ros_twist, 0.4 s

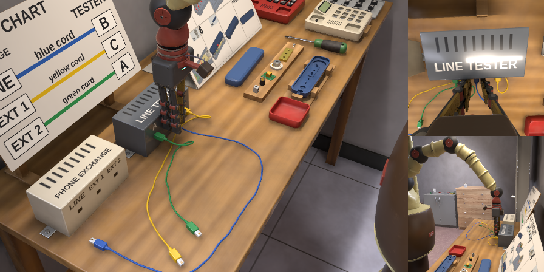R 670 67 59, 0 0 -100, -6 -100 0, 24. Camera 254 766 716, 33 -68 -66, -90 -45 1

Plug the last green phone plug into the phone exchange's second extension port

twist: {linear: {x: -0.027, y: 0.023, z: 0.057}, angular: {x: 0.00, y: 0.00, z: 0.00}}
gripper: {position: 0.024}
